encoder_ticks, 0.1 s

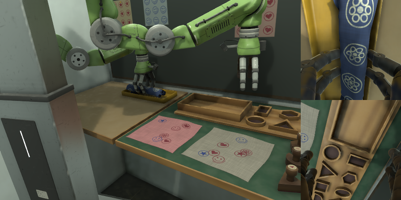R joints 70 1 64 47 121 146 48, 240 -639 147, 0 0 -100, 100 6 0, 126, tips 18 -74 147, 18 74 147, -18 74 147, -18 -74 147. L joints -47 27 6 71 132 132 159, 426 -169 41, -1 1 -100, -94 33 1, 40, tips 19 33 147, 18 -23 147, -18 -24 147, -18 33 146. Torso joints 718. Base. Camera -592 -600 398, 87 35 -35, 34 -94 -10
2846,2058,2781,2582,3425,3712,2591,126,18,-74,147,18,74,147,-18,74,147,-18,-74,147,1518,2355,2118,2857,3547,3550,3858,40,19,33,147,18,-23,147,-18,-24,147,-18,33,146,718,0,0,2048

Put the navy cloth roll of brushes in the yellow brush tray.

2846,2057,2781,2581,3425,3713,2590,126,18,-74,147,18,74,147,-18,74,147,-18,-74,147,1524,2380,2096,2828,3580,3498,3885,26,19,20,144,18,-3,140,-18,-4,140,-18,14,142,718,0,0,2048
